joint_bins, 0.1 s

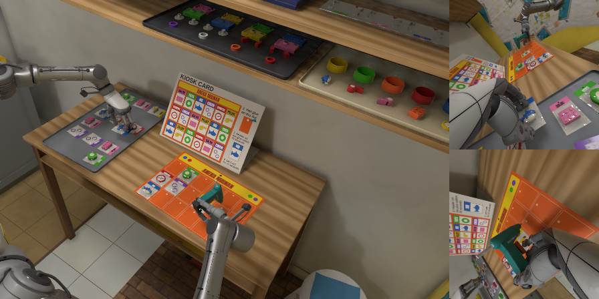R joints 32 53 -18 102 101 -65 107, 660 -208 104, 0 100 3, 43 2 -90, 46, tips 14 24 137, 28 109 136, 8 64 128, -14 64 126. L joints 82 67 -83 75 132 -61 -61, 712 346 83, 0 0 -100, -28 96 0, 42, tips 14 -21 134, 26 -79 136, 7 -79 135, -11 -47 60. Torso joints 612. Base. Camera 93 -716 1063, 58 45 -68, 68 -73 9

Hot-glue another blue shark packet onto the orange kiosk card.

127 132 133 123 135 123 122 76 128 128 128 128 128 128 128 128 128 128 128 128 135 127 118 142 121 145 151 65 128 128 128 128 128 128 128 128 128 128 128 128 129 128 128 128
